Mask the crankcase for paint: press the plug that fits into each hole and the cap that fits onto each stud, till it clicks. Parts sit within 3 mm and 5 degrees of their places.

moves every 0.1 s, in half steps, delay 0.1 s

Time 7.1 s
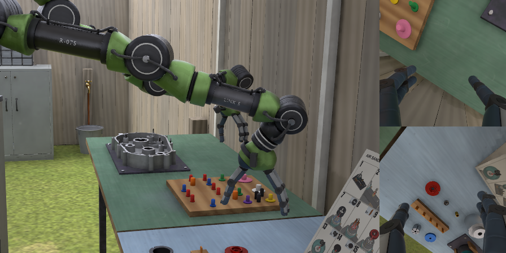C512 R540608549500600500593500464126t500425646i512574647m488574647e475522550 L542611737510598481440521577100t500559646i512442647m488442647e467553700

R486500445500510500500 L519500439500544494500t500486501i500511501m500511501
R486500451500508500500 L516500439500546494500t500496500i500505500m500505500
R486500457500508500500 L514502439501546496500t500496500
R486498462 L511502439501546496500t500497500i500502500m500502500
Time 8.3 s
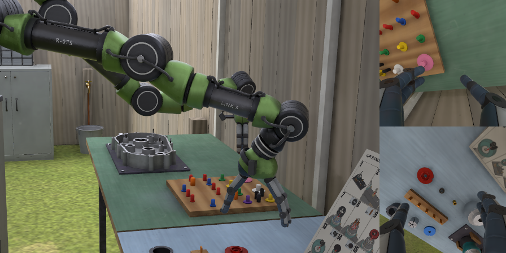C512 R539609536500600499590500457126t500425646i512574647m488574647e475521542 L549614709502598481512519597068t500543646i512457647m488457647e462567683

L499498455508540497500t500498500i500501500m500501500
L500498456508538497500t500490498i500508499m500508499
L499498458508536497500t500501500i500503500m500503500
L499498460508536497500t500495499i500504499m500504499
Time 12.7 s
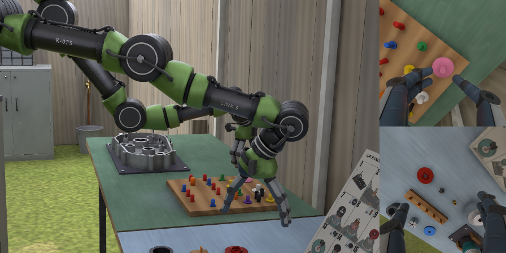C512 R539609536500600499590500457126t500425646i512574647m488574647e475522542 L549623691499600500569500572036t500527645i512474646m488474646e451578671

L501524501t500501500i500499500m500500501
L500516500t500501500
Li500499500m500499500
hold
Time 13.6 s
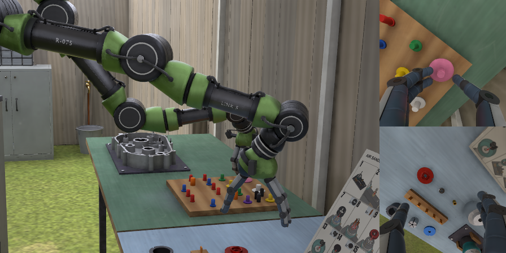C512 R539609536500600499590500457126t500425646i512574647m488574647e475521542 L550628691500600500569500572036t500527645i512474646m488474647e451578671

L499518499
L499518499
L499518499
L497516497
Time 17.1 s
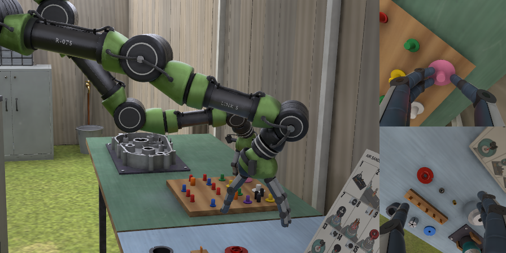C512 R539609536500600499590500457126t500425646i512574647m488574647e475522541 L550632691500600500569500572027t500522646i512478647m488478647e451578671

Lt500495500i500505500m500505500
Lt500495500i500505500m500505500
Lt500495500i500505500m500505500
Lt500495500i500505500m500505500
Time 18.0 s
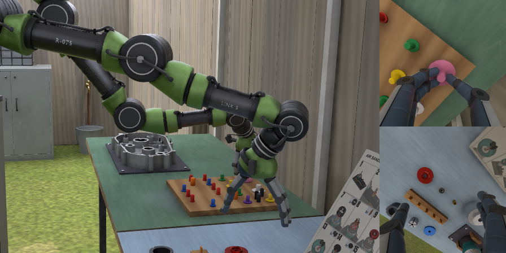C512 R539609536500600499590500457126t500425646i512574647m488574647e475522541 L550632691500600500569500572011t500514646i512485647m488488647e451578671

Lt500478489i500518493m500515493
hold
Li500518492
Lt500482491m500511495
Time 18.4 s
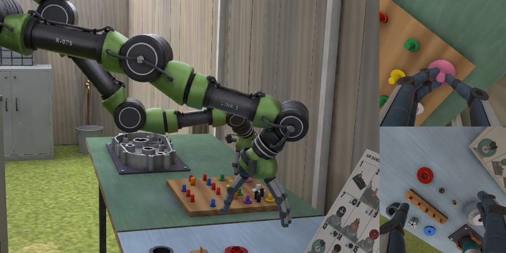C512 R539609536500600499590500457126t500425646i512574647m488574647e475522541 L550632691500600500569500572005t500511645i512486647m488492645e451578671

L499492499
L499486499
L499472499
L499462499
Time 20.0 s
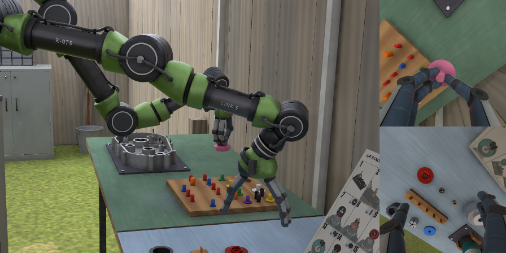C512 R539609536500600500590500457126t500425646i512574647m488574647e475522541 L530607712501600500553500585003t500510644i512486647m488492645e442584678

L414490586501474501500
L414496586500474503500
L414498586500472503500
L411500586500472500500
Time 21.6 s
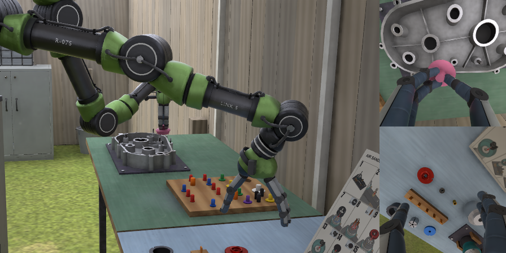C512 R539609536500600499590500457126t500425646i512574647m488574647e475522541 L473607770500600499495501600003t500509644i512486647m488493645e421588696

L412498585501476501500
L418500579501476501500
L429500570501480501500
L441502557503482500500
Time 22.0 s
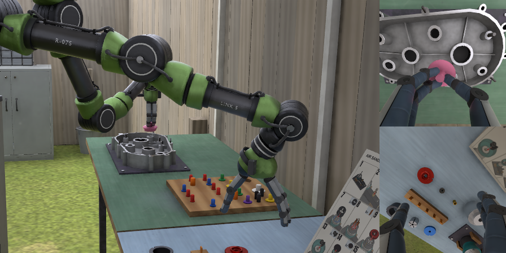C512 R539609536500600499590500457126t500425646i512574647m488574647e475522541 L459607785500600499481501598003t500509644i512486647m488493645e419586702

L455504545501486499500
L463506534501490499500
L474508522500494500500
L485510513
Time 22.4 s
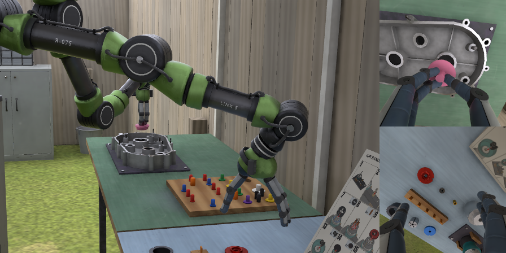C512 R539609536500600499590500457126t500425646i512574647m488574647e475522541 L451608793500600500472500596003t500509644i512486647m488493645e417585707

L492506506501498501500
Lt500478488i500528485m500514493
hold
hold
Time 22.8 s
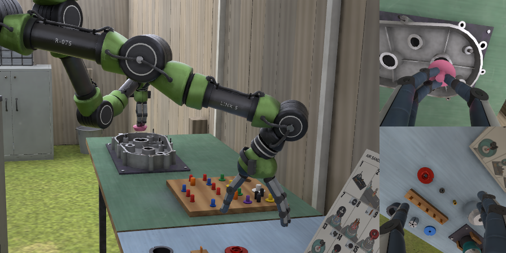C512 R539609536500600499590500457126t500425646i512574647m488574647e475522541 L449609795500600500471500596003t500509644i512486647m488493645e416585707

hold
hold
hold
L498498496
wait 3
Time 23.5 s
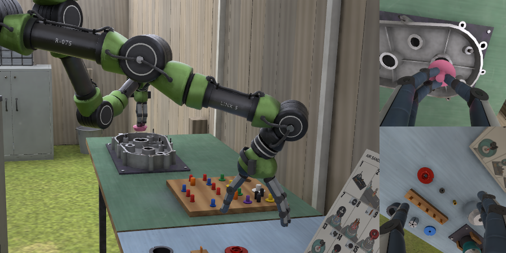C512 R539609536500600499590500457126t500425646i512574647m488574647e475522541 L449609795500600500471500596003t500509644i512486647m488493645e416585707

hold
L500502500499500499500
L500508503496500499500
L500516503493500499500
L500520503493500499500
L500524500493500499500
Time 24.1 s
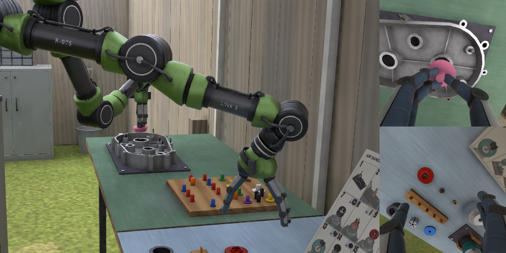C512 R539609536500600499590500457126t500425646i512574647m488574647e475522541 L449611795500600498471502596003t500509644i512486647m488493645e416584708

L500524500493500499500
L500526500493500499500
L503524500493500499500
L503524500494500500500t500478489i500529484m500513494
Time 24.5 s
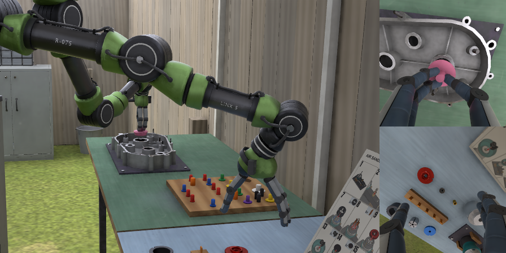C512 R539609536500600499590500457126t500425646i512574647m488574647e475522541 L450615796501600494471506595003t500509644i512486647m488493645e417584709

L500518500494500500500
L499512499
hold
hold
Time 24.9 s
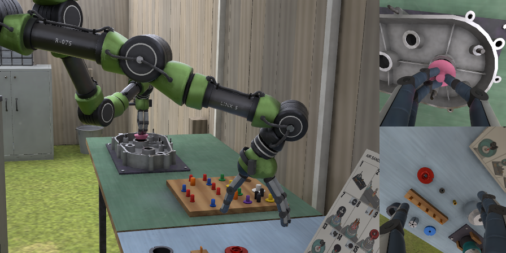C512 R539609536500600499590500457126t500425646i512574647m488574647e475522541 L450619796500600490471509595003t500510644i512486647m488493645e417583710

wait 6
L496500499
L494502500
L494504500
L494504500
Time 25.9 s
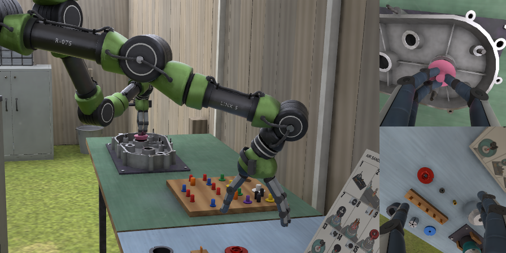C512 R539609536500600499590500457126t500425646i512574647m488574647e475522541 L450619796500600490471510595003t500510644i512486647m488493645e417583710

L496506499
L496508499
L497508500
L497508500
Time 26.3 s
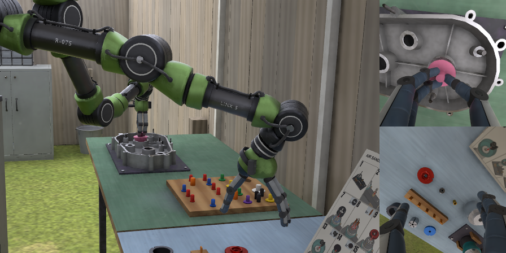C512 R539609536500600499590500457126t500425646i512574647m488574647e475522541 L449621796500600490471510595003t500510644i512486647m488493645e416583710

L497510500
L497510500
L497510500t500479489i500530483
hold
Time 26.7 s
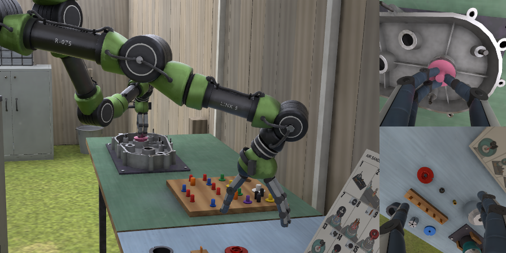C512 R539609536500600500590500457126t500425646i512574647m488574647e475522541 L450622796500600490471509595003t500509644i512486647m488493645e416583710

hold
hold
hold
L497502500
L497504500
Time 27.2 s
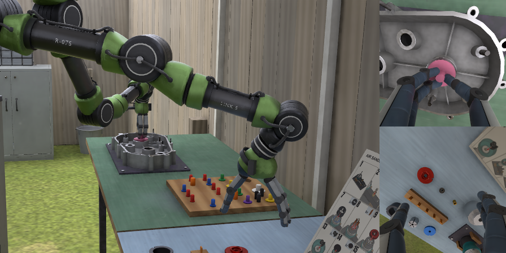C512 R539609536500600499590500457126t500425646i512574647m488574647e475522541 L450623796501600490471510595003t500509644i512486647m488493645e416584709

L496508499
L496508499
hold
L496508499
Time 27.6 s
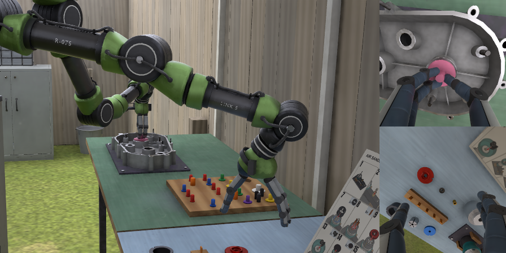C512 R539609536500600500590500457126t500425646i512574647m488574647e475522541 L450623796501600490471509595003t500509644i512486647m488493645e416584709

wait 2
L496508499
L494510497
L493514499
L493516499
hold
Lt500480490i500531482m500512495
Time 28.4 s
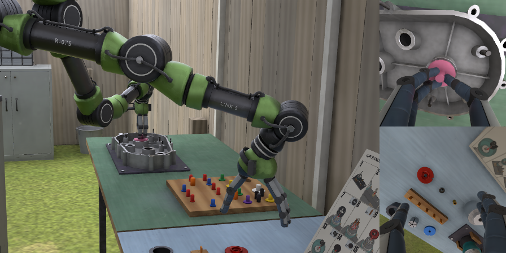C512 R539609536500600500590500457126t500425646i512574647m488574647e475522541 L450623796501600491471509595003t500509644i512486646m488493645e416584709

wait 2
L494512500
L494508500
L496504502
L496500502
L496498502
L496494502
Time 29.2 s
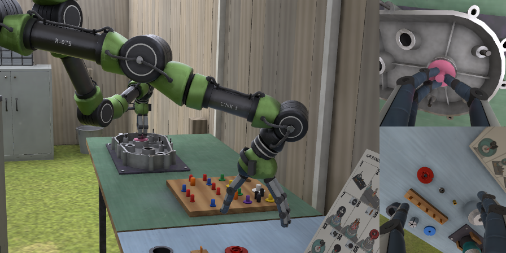C512 R539609536500600500590500457126t500425646i512574647m488574647e475522541 L450623796501600490471509595003t500509644i512486646m488492645e416584709

L497492500
L497490500
hold
hold
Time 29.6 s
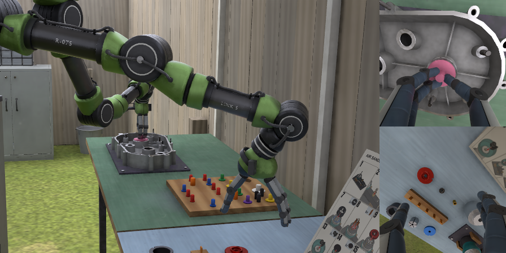C512 R539609536500600499590500457126t500425646i512574647m488574647e475522541 L450623796501599490471510595003t500509644i512486646m488493645e416584709

hold
Lt500489495i500517492m500506497
Lt500499500i500501500m500500501
Lt500501500i500499500m500498500
Lt500503500i500498500m500497500
Lt500504499i500498499m500497499
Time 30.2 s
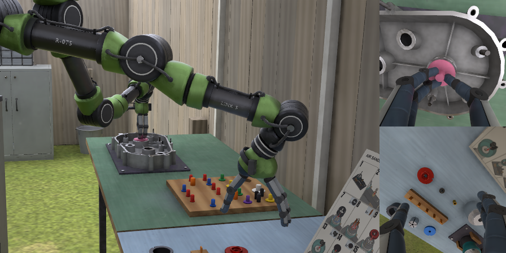C512 R539609536500600499590500457126t500425646i512574647m488574647e475522541 L450623796501600490471510595006t500511645i512483647m488491646e416584709

Lt500509500i500494499m500490500
Lt500512501i500490499m500485500
Li500490499m500484500
Li500496500m500490500
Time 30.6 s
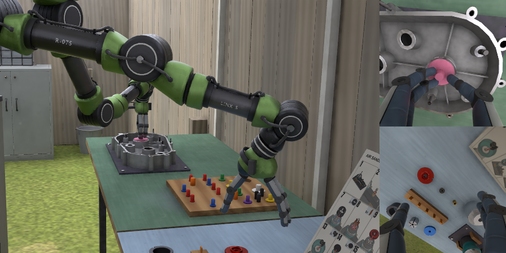C512 R539609536500600499590500457126t500425646i512574647m488574647e475522541 L450622796500600490471509595021t500518645i512478647m488483646e416583709

Lt500503500i500502500m500497500
Lm500502500
Lt500501500m500502501
hold
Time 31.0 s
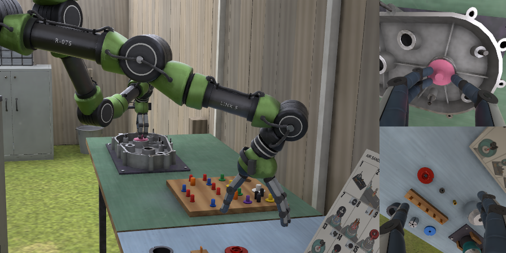C512 R539609536500600499590500457126t500425646i512574647m488574647e475522541 L450622796500600490471510595033t500525645i512475646m488474646e416583710

hold
Lm500501500
hold
L497496497
L497492497
L497484497
L497474497
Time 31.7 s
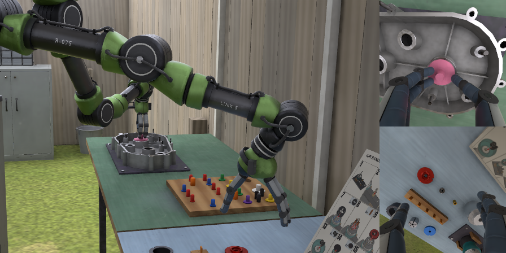C512 R539609536500600499590500457126t500425646i512574647m488574647e475522541 L450622796500600490471510595032t500525645i512476646m488476647e416584709

L498464496
L508460486500504500500
L523460470500508500500
L542466446500514500500
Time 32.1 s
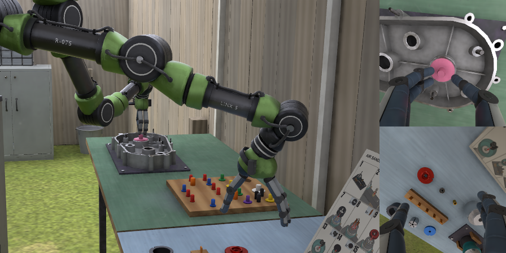C512 R539609536500600499590500457126t500425646i512574647m488574647e475522541 L450617795500600490471510595032t500525645i512476646m488476647e417583710

L556472423500520500500
L568480407500524500500
L577486397499528499500
L583492394499530499500
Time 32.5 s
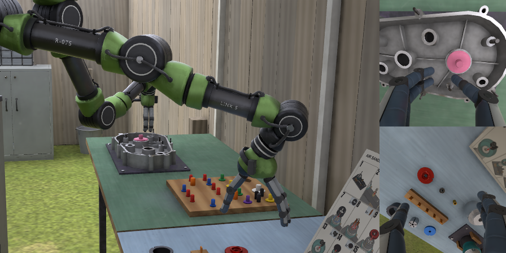C512 R539609536500600499590500457126t500425646i512574647m488574647e475522541 L458613785499600491480509598032t500525645i512476646m488476647e419585705

L584496395499530499500
L584496395499530499500
L586494394499528499500
L584494393499528499500
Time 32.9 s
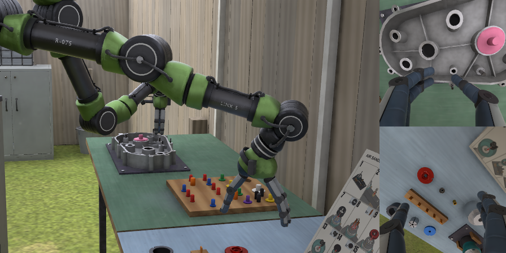C512 R539609536500600499590500457126t500425646i512574647m488574647e475522542 L472612768498600491497509600032t500525645i512476646m488476647e421588696

L583496391500530497500m500501500
L581500390501530499500
L584500390500530500500
L587498390499530499500
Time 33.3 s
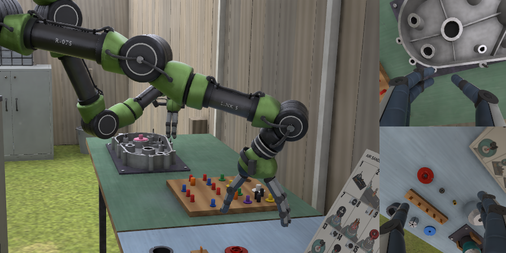C512 R539609536500600499590500457126t500425646i512574647m488574647e475522542 L486612751497600491514509599032t500525645i512476646m488476647e424589689

L587498393499530499500
L589496391499528499500
L588494388500528497500
L586492388500528497500
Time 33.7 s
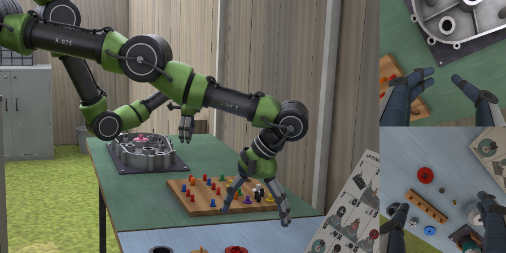C512 R539609536500600499590500457126t500425646i512574647m488574647e475522542 L501612734495600492530509595031t500525645i512476646m488477647e428589684

L583494388499530499500
L580496391499530499500t500499500i500501500
L582500393499530499500
L584500393500530500500
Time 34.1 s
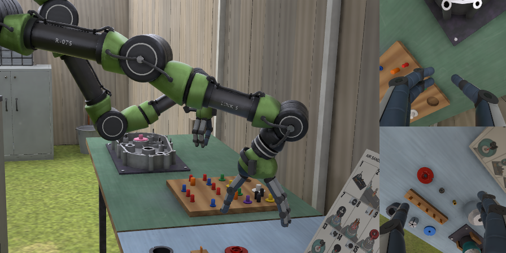C512 R539609536500600499590500457126t500425646i512574647m488574647e475522542 L515611716495600493545509589031t500525645i512476646m488477647e434587679

L587498393501530499500
L590500392500530497500
L590504392500530497500
L587508393499528499500
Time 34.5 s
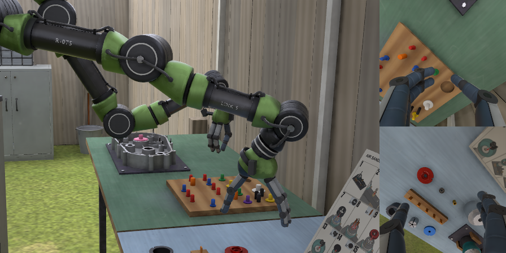C512 R539609536500600499590500457126t500425646i512574647m488574647e475522542 L529611698493600494560508580030t500524645i512477646m488477647e442584674

L586510391499528499500
L584510393499528499500
L583512391500530497500
L578520400500528497500
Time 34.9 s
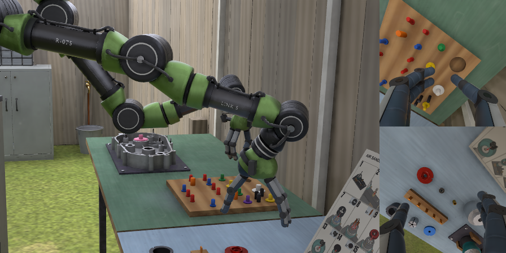C512 R539609536500600499590500457126t500425646i512574647m488574647e475522541 L544613681493600495572509569030t500524645i512477646m488477647e452578668

L568530410500524497500
L550542432499518499500
L533548454499512499500
L515548478
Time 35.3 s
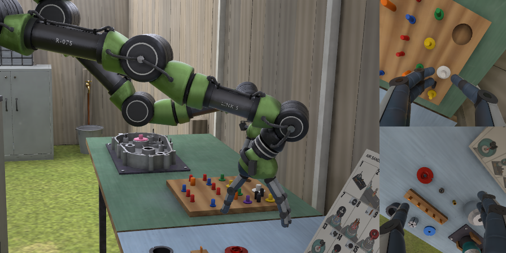C512 R539609536500600499590500457126t500425646i512574647m488574647e475522541 L556617666492600496581509558030t500524645i512477646m488477647e460571662

L505540491
L500530500
L497520500
hold
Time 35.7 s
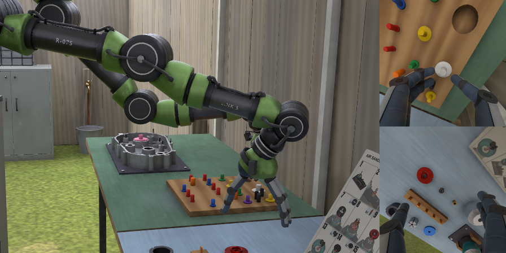C512 R539609536500600499590500457126t500425646i512574647m488574647e475521541 L559625663492600496582509556030t500524645i512477646m488477647e461569661

hold
hold
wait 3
L497498503
hold
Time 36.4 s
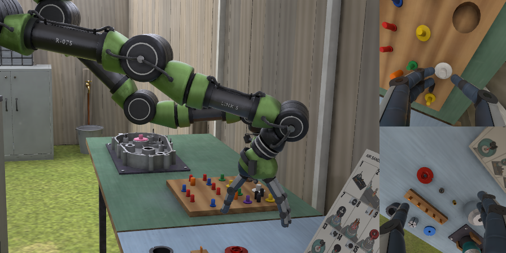C512 R539609536500600500590500457126t500425646i512574647m488574647e475522541 L558626663493600496582508556030t500524645i512477646m488477647e461570661

hold
hold
L500500500
L503504500
L503508500501502499500
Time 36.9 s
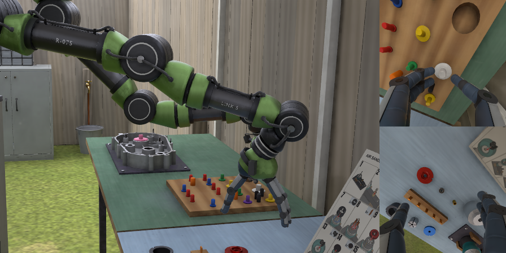C512 R539609536500600500590500457126t500425646i512574647m488574647e475522541 L558626663493600496582508556030t500524645i512477646m488477647e461570661

L501514501
L500518500
L499520499
L499518499
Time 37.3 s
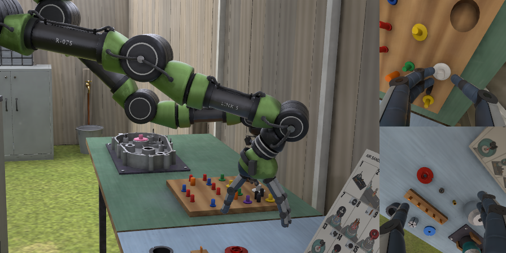C512 R539609536500600500590500457126t500425646i512574647m488574647e475522541 L559629663493600497583508555030t500524645i512477646m488477647e462569661

L499516499
hold
L497506500
hold
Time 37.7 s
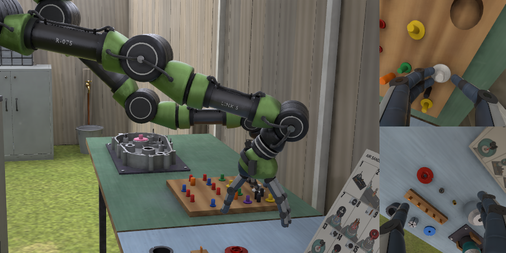C512 R539609536500600500590500457126t500425646i512574647m488574647e475522541 L560632663493600497583508555030t500524645i512477646m488477647e462569661

hold
L497498500
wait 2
Lt500496500i500504500m500505500
hold
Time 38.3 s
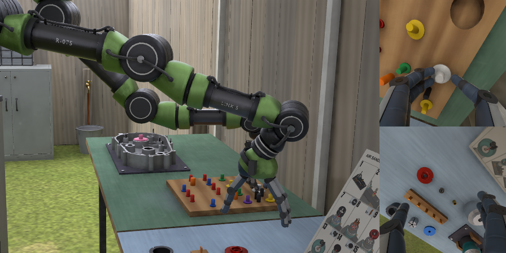C512 R539609536500600500590500457126t500425646i512574647m488574647e475522541 L560632663493600497583508555030t500524645i512477646m488477647e462569661

Lt500496500i500505500m500505500
Lt500496500i500505500m500505500
Lt500496500i500505500m500505500
Lt500496500i500505500m500505500
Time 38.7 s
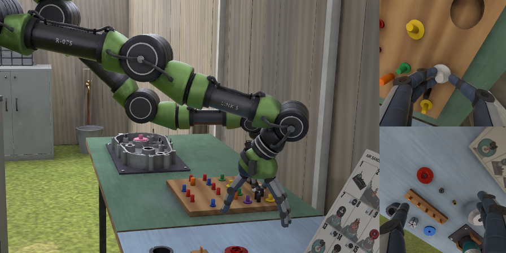C512 R539609536500600500590500457126t500425646i512574647m488574647e475522541 L560632663493600497583508555019t500519645i512482646m488483647e462569661

Lt500496500i500505500m500505500
Lt500496500i500499500m500506500
Lt500496501i500499500m500500499
Lt500496501
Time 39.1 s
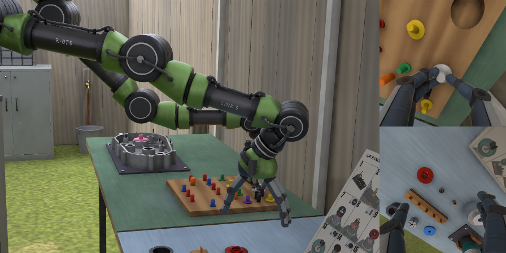C512 R539609536500600500590500457126t500425646i512574647m488574647e475522541 L560632663493600497583508555011t500514645i512485647m488487647e462569661

Lt500498500m500499499
Lt500493497i500507498m500509498
Lt500487493i500513495m500516495
Lt500482490i500518493m500520493
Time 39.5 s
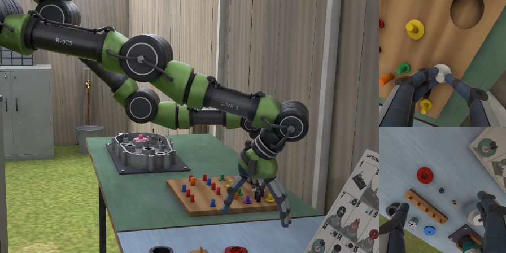C512 R539609536500600500590500457126t500425646i512574647m488574647e475522541 L560632663493600497583508555008t500511645i512485647m488487646e462568661

Lt500482490m500517493
Lt500481490i500517493m500517493
Lt500481490
Li500517493
Lt500480489m500518492
Li500518492
L497496500t500479488i500519492m500519491
L499490501
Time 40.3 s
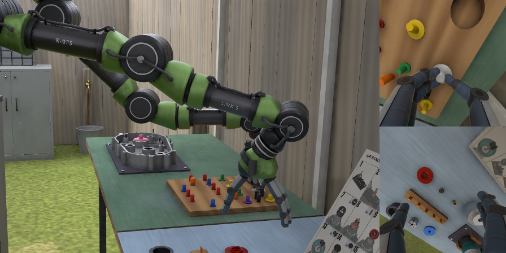C512 R539609536500600500590500457126t500425646i512574647m488574647e475522541 L560632663493600497583508555005t500510644i512486646m488489646e462569661

L499484501t500478488
L499472501t500479488
L499462501
L497448503t500476486i500522490m500522490
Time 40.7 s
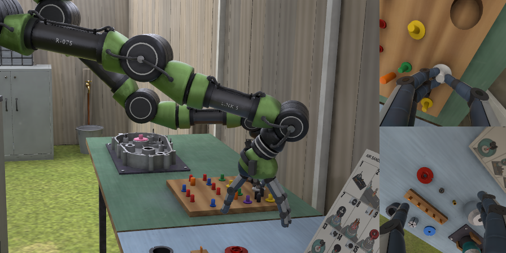C512 R539609536500600500590500457126t500425646i512574647m488574647e475522541 L560630663493600497583508555005t500510644i512486646m488489646e462569661

L493436507500498500500
L478426520500494500500t500477487
L459424535500488500500
L437434553500482500500
